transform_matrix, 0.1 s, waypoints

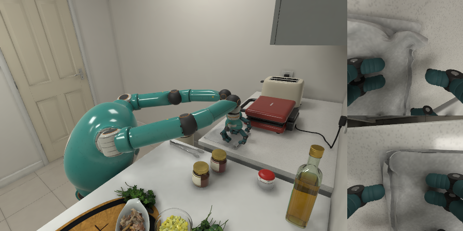R 682 -117 14, 8 -6 -100, -70 71 -10, 46, tips 0 -32 130, 12 31 131, -12 30 131. L 753 -50 29, 35 -35 -87, 61 -61 50, 46, tips 0 32 129, 12 -31 131, -12 -31 131. Camera 304 -970 614, 6 90 -43, 99 -10 -7
right matrix: -0.711 -0.699 0.078 0.682 -0.703 0.709 -0.058 -0.117 -0.015 -0.096 -0.995 0.014; gripper: 0.046; thumb: 0.000 -0.032 0.130; index: 0.012 0.031 0.131; middle: -0.012 0.030 0.131
left matrix: 0.708 0.613 0.351 0.753 0.706 -0.615 -0.351 -0.050 0.001 0.497 -0.868 0.029; gripper: 0.046; thumb: 0.000 0.032 0.129; index: 0.012 -0.031 0.131; middle: -0.012 -0.031 0.131

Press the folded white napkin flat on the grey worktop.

right matrix: -0.710 -0.699 0.078 0.684 -0.704 0.708 -0.059 -0.118 -0.014 -0.097 -0.995 0.013; thumb: 0.000 -0.032 0.129
left matrix: 0.707 0.613 0.352 0.754 0.707 -0.615 -0.350 -0.049 0.001 0.496 -0.868 0.030
